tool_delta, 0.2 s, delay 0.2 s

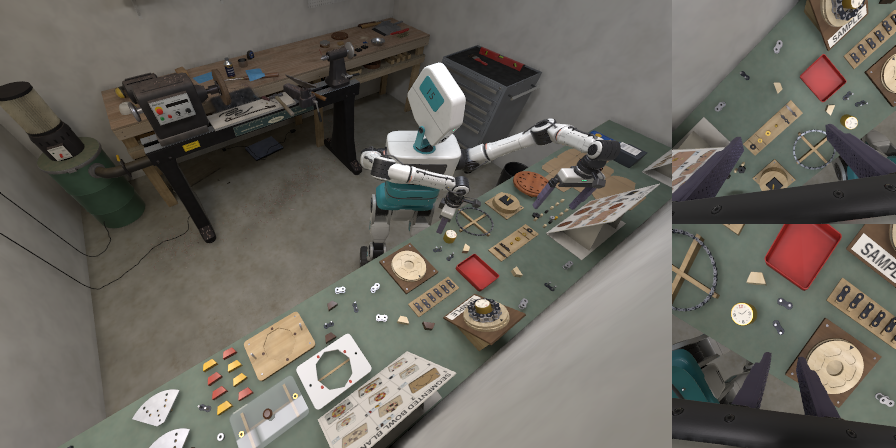R 467 1037 783, 0 100 0, -53 0 -85, 40. L 833 833 732, 0 100 0, -100 0 3, 128. Base. Camera 2095, -1 79 61, 100 1 0

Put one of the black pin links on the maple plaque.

R501499505500500497500 L500500500 B500500500
